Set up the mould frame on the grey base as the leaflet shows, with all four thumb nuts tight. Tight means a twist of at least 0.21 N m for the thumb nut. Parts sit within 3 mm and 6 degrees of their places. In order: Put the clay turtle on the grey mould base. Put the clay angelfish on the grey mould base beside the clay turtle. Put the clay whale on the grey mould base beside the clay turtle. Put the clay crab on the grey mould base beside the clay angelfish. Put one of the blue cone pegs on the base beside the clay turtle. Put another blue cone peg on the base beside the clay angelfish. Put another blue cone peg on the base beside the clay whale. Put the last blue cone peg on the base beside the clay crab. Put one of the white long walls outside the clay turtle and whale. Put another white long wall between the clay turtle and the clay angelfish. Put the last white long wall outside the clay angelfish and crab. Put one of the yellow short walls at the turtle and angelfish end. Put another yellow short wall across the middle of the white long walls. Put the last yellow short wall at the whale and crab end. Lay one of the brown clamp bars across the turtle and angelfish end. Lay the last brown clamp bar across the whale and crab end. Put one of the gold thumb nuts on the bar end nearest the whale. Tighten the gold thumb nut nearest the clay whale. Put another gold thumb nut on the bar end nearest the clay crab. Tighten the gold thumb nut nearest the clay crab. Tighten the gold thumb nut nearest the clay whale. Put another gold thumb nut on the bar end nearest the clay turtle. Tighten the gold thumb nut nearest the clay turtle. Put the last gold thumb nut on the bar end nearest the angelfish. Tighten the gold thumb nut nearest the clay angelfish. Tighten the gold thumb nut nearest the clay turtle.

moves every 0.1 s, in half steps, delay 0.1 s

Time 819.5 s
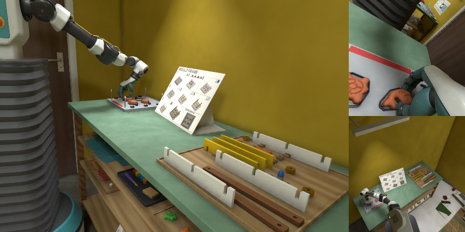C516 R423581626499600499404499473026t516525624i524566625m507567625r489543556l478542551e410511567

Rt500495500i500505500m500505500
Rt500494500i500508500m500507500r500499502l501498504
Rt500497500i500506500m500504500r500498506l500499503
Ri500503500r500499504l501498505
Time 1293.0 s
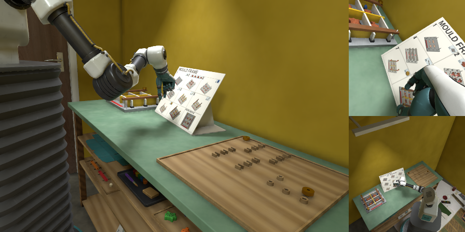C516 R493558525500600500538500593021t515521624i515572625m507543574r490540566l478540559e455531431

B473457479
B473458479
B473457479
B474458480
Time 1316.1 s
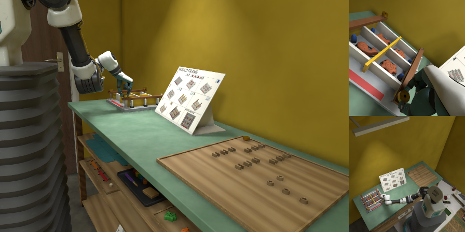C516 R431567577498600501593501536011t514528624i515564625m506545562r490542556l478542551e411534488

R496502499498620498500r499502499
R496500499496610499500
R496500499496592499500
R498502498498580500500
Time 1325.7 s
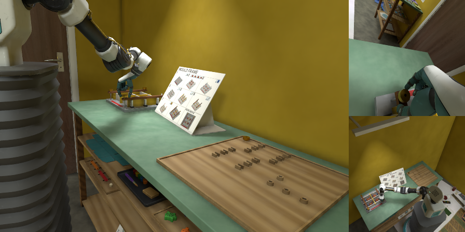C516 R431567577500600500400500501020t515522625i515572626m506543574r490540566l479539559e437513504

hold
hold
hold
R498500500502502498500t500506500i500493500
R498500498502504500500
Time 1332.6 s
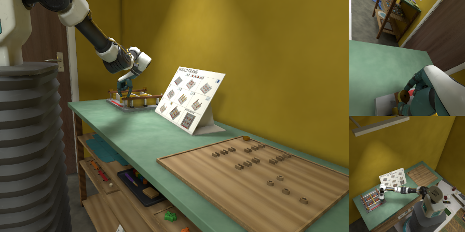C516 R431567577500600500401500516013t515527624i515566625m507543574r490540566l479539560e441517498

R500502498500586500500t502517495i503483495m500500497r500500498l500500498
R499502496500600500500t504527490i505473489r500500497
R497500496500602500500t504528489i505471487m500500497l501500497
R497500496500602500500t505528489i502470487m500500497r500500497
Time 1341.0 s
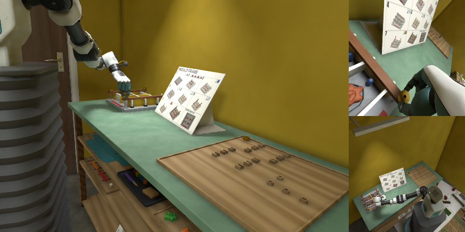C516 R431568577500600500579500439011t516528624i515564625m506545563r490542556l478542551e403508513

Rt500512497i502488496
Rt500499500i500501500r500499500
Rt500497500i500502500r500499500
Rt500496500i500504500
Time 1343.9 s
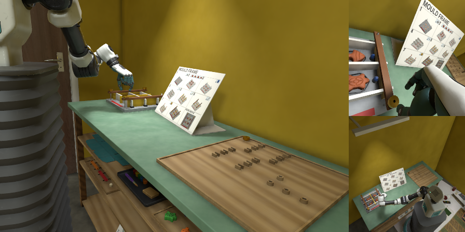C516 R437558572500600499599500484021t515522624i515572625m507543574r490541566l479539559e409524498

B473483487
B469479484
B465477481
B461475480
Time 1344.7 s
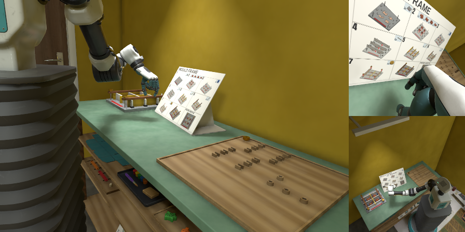C516 R477558539500600499597500474021t515522624i515572625m507543574r490541566l479539559e442524467

B452470475
B453471476
B454471477
B457472478
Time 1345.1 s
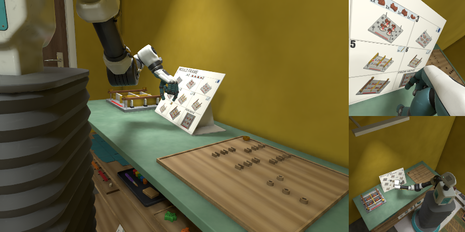C516 R504558512500600500594500467021t515522624i515572625m507543574r490541566l479539559e461524446

B460474479
B464477481
B468479483
B473483486
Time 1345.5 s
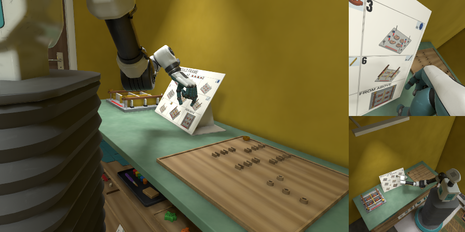C516 R519558495500600500593500462021t515522624i515572625m507543574r490541566l479539559e475524428

B478486489
B484489492
B490493495
hold
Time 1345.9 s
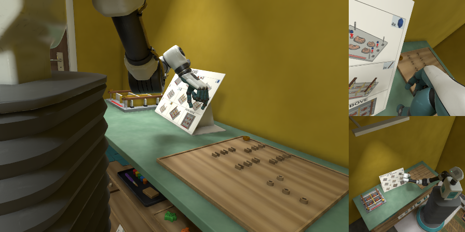C516 R527558485500600500592500460021t515522624i515572625m507543574r490541566l479539559e481524420

hold
hold
hold
hold
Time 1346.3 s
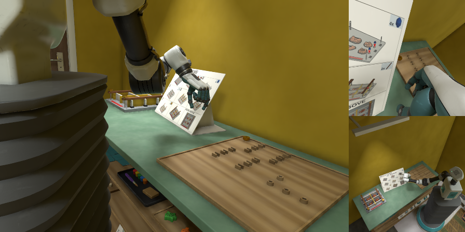C516 R527558485500600499592500460021t515522624i515572625m507543574r490541566l479539559e482524419

hold
hold
R508500497500490500500
R517500495500478500500
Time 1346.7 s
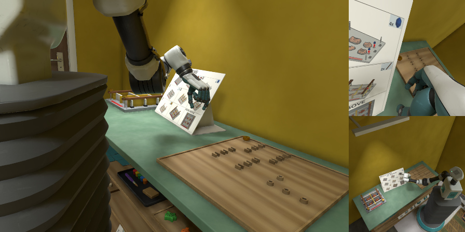C516 R528558485500600499593500463021t515522624i515572625m507543574r490541566l479539559e482524419

R527500492500468500500
R531500491500462500500
R533500493502458500500
R533500493502456500500
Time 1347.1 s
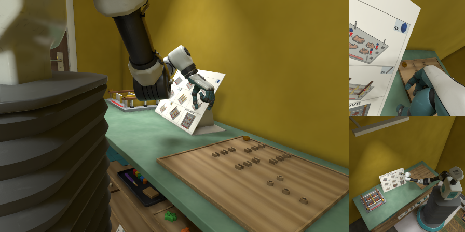C516 R534558484500600499599500485021t515522624i515572625m507543574r490541566l479539559e487529412

R535500490500458498500
R535500490500458498500
R535502492500458500500
R533500493502458500500
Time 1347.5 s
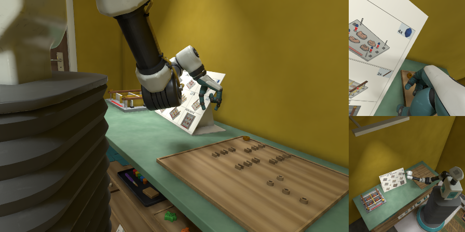C516 R542558482500600499598500518021t515522624i515572625m507543574r490541566l479539559e495532404

R533500493502458500500
R533500491500458500500
R535500490500458500500
R535500492500458500500
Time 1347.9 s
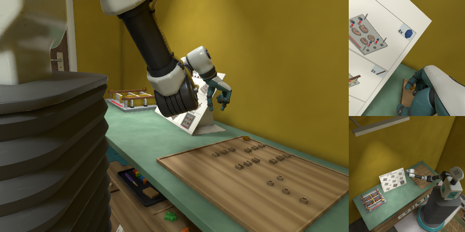C516 R548558481500600499590500543021t515522624i515572625m507543574r490541566l479539559e505532395

R535500492502458500500
R533500493502460500500
R535500490500460500500
R535500492500458502500
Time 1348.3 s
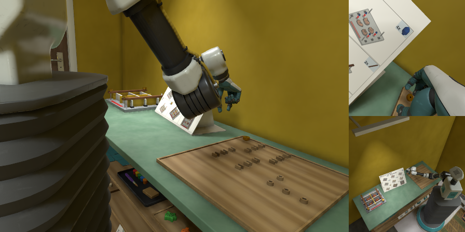C516 R555558480501600500574500567021t515522624i515572625m507543574r490541566l479539559e517528387

R535500492500458502500
R533500493502458500500
R533500491502458500500
R535500490500458500500
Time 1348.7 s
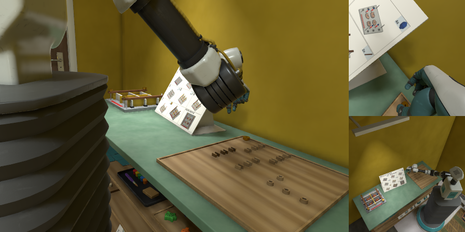C516 R562558478500600500552500586021t515522624i515572625m507543574r490541566l479539559e527521380

R535498492500460500500
R536500494500460500500
R535500492502458500500
R535504492502458502500
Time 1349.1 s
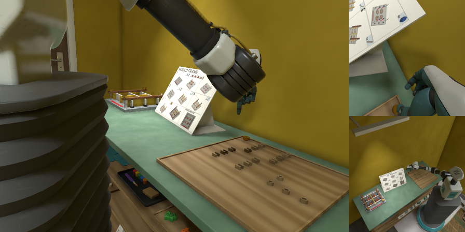C516 R570558477500600500525500597021t515522624i515572625m507543574r490541566l479539559e534513379

R535516492500458500500
R533534493500458500500
R527564494500466500500
R519590495500474500500
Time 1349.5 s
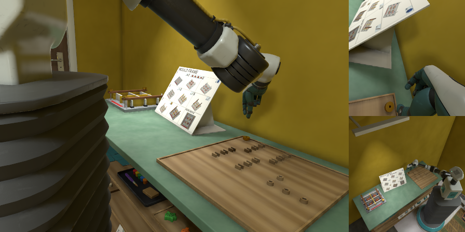C516 R577564475500600500499500600021t515522624i515572625m507543574r490541566l479539559e534510386

R508594497500484500500
R502576500
R500546498
R498520498
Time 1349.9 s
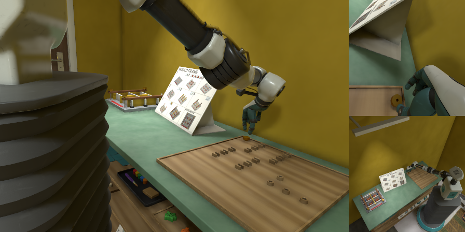C516 R578580475499600500491500600021t515522624i515572625m507543574r490541566l479539559e529511397

hold
hold
hold
hold
R497502494500500498500
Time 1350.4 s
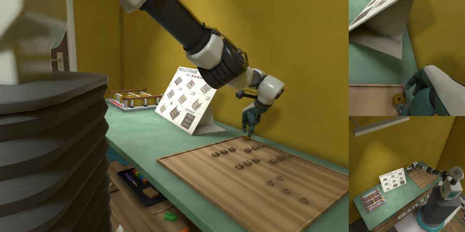C516 R578580475499600500491500600021t515522624i515572625m507543574r490541566l479539559e529511397

R494504491
R495504493500502498500
hold
R498500498
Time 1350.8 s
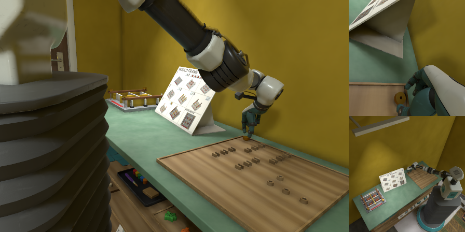C516 R578581474500600500492500600021t515522624i515572625m507543574r490541566l479539559e529513394

hold
hold
R498510498
R500520498500498502500
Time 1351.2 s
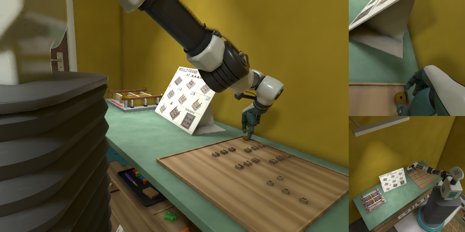C516 R578581474501600500492500600021t515522624i515572625m507543574r490541566l479539559e529513394

R498524498
R496518501
hold
hold
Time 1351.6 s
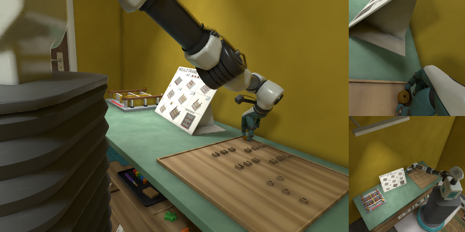C516 R578585474499600500491500600021t515522624i515572625m507543574r490541566l479539559e527512398

hold
R500500498
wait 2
Rt500504500i500496500
hold
Ri500496500
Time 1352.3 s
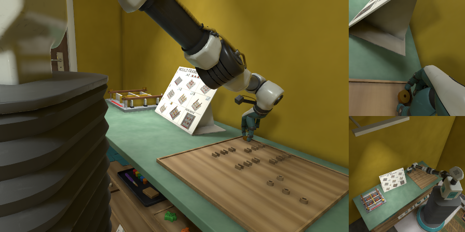C516 R578585474499600500491500600017t516524624i515570625m507543574r490541566l479539559e527512398

Rt500503500i500496500
Ri500496500
Rt499503500i500496500
Rt499499500i500499500
Rt500506499i501493498m500500499r500500499
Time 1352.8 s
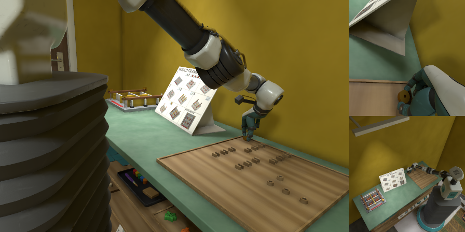C516 R578585474499600500491500600013t515526624i515567626m507543574r490541566l479539559e527512398

Rt501514497i502486496m500500497r500500497l500500498
Rt502519494i503481494l501500497
Rm500500497r500500497
Rt502519494i503481494m500500497r500500497l501501497
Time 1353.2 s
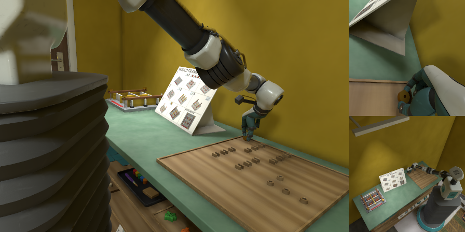C516 R578585474499600500491500600010t515528624i516565625m507544571r490540562l479539556e527512398

Rm500500497
Rm500500497r500500497l500500498
Rm500500497l500500498
R498496498m500500497r499500497l500500498
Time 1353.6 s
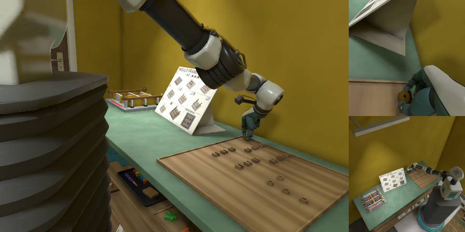C516 R578585474499600500491500600010t515528624i516565625m507544567r491540559l479539554e527512398

R498474500
R498446500m500500497r500501498l500501498
R492416499
R480402499500502500500
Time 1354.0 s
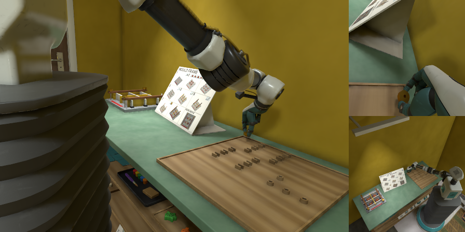C516 R578575474500600500492500600011t515528624i516565625m507544564r490541557l479540552e531512391

R448416504500504500500m500501499r499501499l500501499
R414440510500504500500
R389468514500504500500
R379484516500506502500
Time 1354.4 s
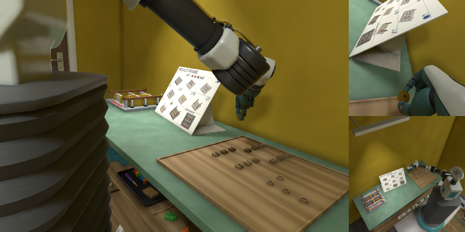C516 R563562476501600500494500600011t515528624i516565625m507545563r490542556l478541551e535513378

R375496516500506502500
R375500516500506502500
R377500516500506500500
R381502515500506500500
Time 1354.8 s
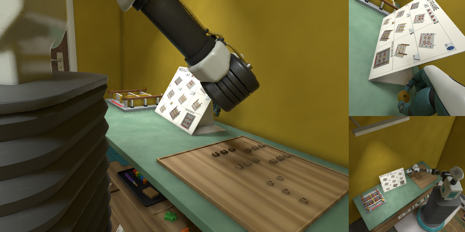C516 R536562479500600500499500600011t515528624i516565625m507545563r490542556l478541551e526523376

R399500512500504500500t503519495r500501500
R423500511500504500500
R456500505
R480502503
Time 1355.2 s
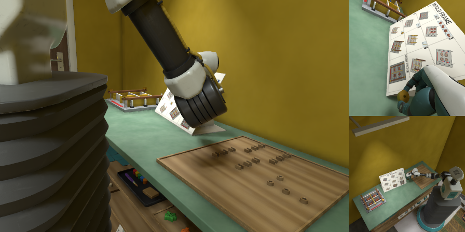C516 R523561481500600500502500600011t517528624i516565625m507545563r490543556l478541551e514533379

hold
hold
hold
B501501500
B503503500
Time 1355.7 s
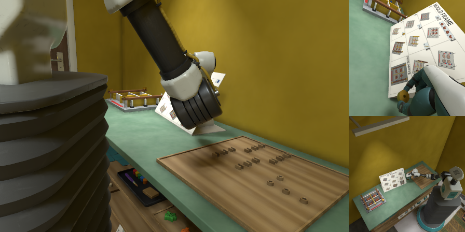C516 R523562481500600500502500600011t517528624i516565625m507545563r490543556l478541551e513533380

B507506500
B512509501
B517512501
B521515501
